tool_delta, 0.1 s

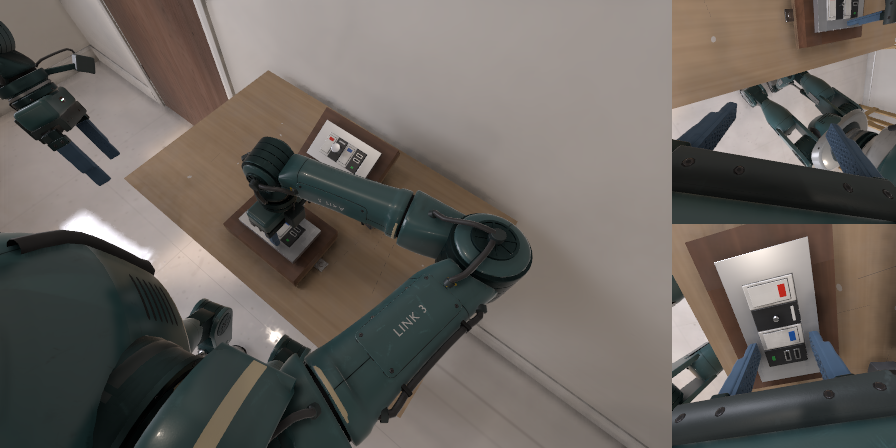R -87 576 273, 0 100 0, 62 0 79, 60. L -394 458 338, 38 87 -32, 39 -47 -80, 110. Base. Camera 647, 2 90 44, 100 -2 0

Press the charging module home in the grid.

R488500500500500500500 L500500500 B500500500
